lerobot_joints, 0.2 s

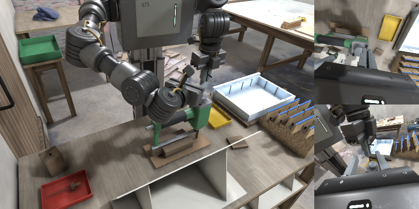R joints 89 17 -106 60 -10 84 -113, 557 -9 307, -61 77 -17, 79 62 0, 51. L joints 128 0 -129 98 -47 33 14, 511 50 270, 0 0 -100, -12 99 0, 3. Torso joints 755. Base. Camera 1093 -322 687, -75 25 -61, 31 95 1
{"right_j1.pos": 89.4, "right_j2.pos": 17.1, "right_j3.pos": -106.0, "right_j4.pos": 59.8, "right_j5.pos": -9.5, "right_j6.pos": 84.0, "right_j7.pos": -112.8, "right_grip.pos": 46, "left_j1.pos": 128.3, "left_j2.pos": 0.5, "left_j3.pos": -128.9, "left_j4.pos": 98.3, "left_j5.pos": -46.6, "left_j6.pos": 33.0, "left_j7.pos": 14.0, "left_grip.pos": 3, "t1.pos": 754.9, "forward.pos": 0.0, "left.pos": 0.0, "turn_left.pos": 0.0}

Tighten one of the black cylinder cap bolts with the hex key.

{"right_j1.pos": 89.4, "right_j2.pos": 17.1, "right_j3.pos": -106.1, "right_j4.pos": 59.8, "right_j5.pos": -9.5, "right_j6.pos": 83.9, "right_j7.pos": -112.9, "right_grip.pos": 46, "left_j1.pos": 128.2, "left_j2.pos": 0.6, "left_j3.pos": -128.8, "left_j4.pos": 98.5, "left_j5.pos": -46.8, "left_j6.pos": 32.8, "left_j7.pos": -16.4, "left_grip.pos": 0, "t1.pos": 755.9, "forward.pos": 0.0, "left.pos": 0.0, "turn_left.pos": 0.0}
